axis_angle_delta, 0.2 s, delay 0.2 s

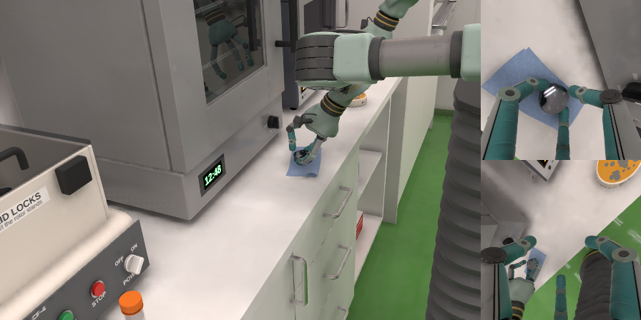R 479 -252 159, 43 7 -90, -89 -13 -43, 87, tips 0 -51 147, 44 25 147, -45 26 147. L 556 -25 23, 52 3 -85, 85 5 52, 41, tips 0 22 143, 31 -11 146, -29 -10 146. Camera 151 970 582, 45 -76 -47, -88 -47 -9

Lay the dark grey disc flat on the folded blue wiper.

right position: 0.0 0.0 0.0; gripper: 8.6; thumb: 0.0 0.0 0.0; index: 0.0 0.0 0.0; middle: 0.0 0.0 0.0
left position: -0.1 0.0 -0.1; gripper: 2.7; thumb: 0.0 0.6 0.2; index: -0.8 0.1 -0.1; middle: 0.7 0.0 -0.1
